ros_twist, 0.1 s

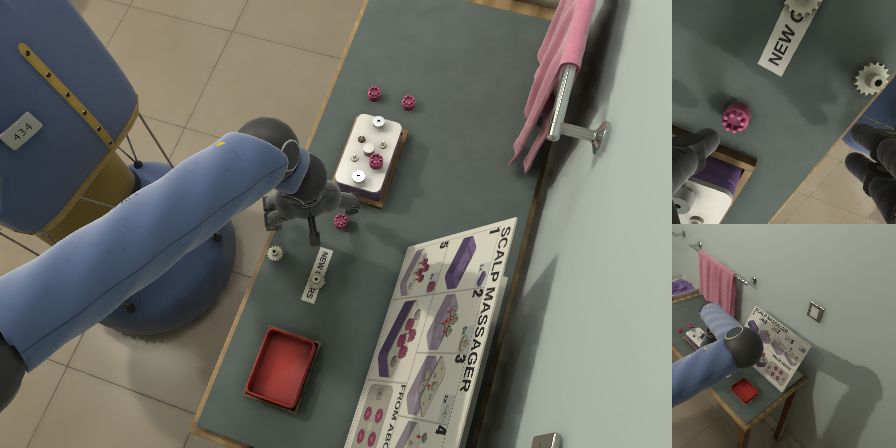R 637 103 62, -12 16 -98, -82 -57 1, 119, tips 0 -71 177, 15 70 178, -15 70 178. Camera 942 -239 1114, -23 30 -93, 87 48 -5

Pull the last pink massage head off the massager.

twist: {linear: {x: -0.002, y: -0.002, z: 0.019}, angular: {x: 0.00, y: 0.00, z: 0.00}}
gripper: {position: 0.115}
thumb: {thumb_x: 0.000, thumb_y: 0.025, thumb_z: 0.007}
index: {index_x: 0.000, index_y: -0.038, index_z: -0.005}
middle: {middle_x: 0.000, middle_y: -0.038, middle_z: -0.006}
